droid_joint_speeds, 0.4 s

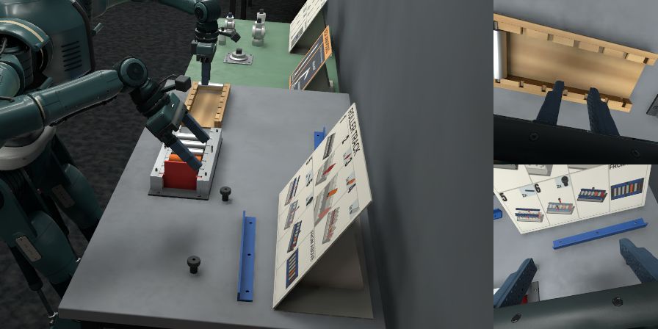R joints 89 82 -81 128 -118 68 -129, 475 -328 218, 68 0 -73, 1 -100 0, 110. L joints 85 73 -88 113 88 -88 41, 402 340 105, 0 0 -100, 0 -100 0, 32. Torso joints 406. Base. Camera 634 -1520 858, -4 87 -49, 100 8 5

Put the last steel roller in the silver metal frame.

[0.00, 0.00, 0.00, 0.00, 0.00, 0.00, 0.00, 0.00, -0.08, 0.31, 0.07, -0.38, 0.02, 0.03, -0.69, 0.71, 0.000, 0.000, 0.000, 0.000]
